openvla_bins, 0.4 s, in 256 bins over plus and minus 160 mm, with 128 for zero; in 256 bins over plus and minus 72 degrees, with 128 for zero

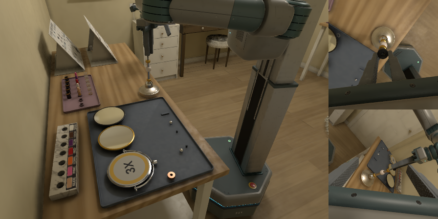R -12 -484 1203, 20 81 -55, -57 -36 -74, 128. L -78 -290 1050, 0 82 57, 43 -52 74, 26. Base. Camera 614, 0 -81 -58

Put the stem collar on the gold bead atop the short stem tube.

128 128 128 128 128 128 255 129 133 131 128 128 128 0 128 128 128
